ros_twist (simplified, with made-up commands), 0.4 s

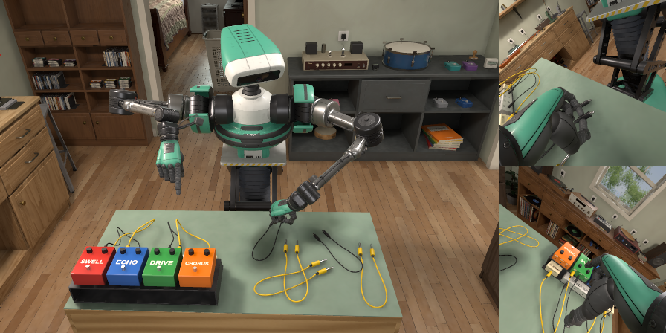R 480 -217 261, 8 9 -99, 99 9 9, 72, tips 15 -12 123, 15 106 124, 7 43 74, -10 40 66, -22 39 60. L 396 120 24, -9 5 -99, 44 90 0, 0, tips 18 -36 106, 19 -56 107, 7 -45 63, -10 -43 56, -22 -41 51. Base. Camera 1558 78 992, -85 -5 -53, -4 100 -3

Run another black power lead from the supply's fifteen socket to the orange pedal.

right_twist: {linear: {x: 0.000, y: 0.000, z: 0.000}, angular: {x: 0.00, y: 0.00, z: 0.00}}
right_gripper: {position: 0.072}
right_thumb: {thumb_x: 0.000, thumb_y: 0.000, thumb_z: 0.000}
right_index: {index_x: 0.000, index_y: 0.000, index_z: 0.000}
right_middle: {middle_x: 0.000, middle_y: 0.000, middle_z: 0.000}
right_ring: {ring_x: 0.000, ring_y: 0.000, ring_z: 0.000}
right_little: {little_x: 0.000, little_y: 0.000, little_z: 0.000}
left_twist: {linear: {x: 0.008, y: -0.017, z: 0.211}, angular: {x: 0.12, y: 0.47, z: 0.84}}
left_gripper: {position: 0.000}
left_thumb: {thumb_x: 0.000, thumb_y: 0.000, thumb_z: 0.000}
left_index: {index_x: 0.000, index_y: 0.000, index_z: 0.000}
left_middle: {middle_x: 0.000, middle_y: 0.000, middle_z: 0.000}
left_ring: {ring_x: 0.000, ring_y: 0.000, ring_z: 0.000}
left_little: {little_x: 0.000, little_y: 0.000, little_z: 0.000}
cmd_vel: {linear: {x: 0.000, y: 0.000}, angular: {z: 0.000}}
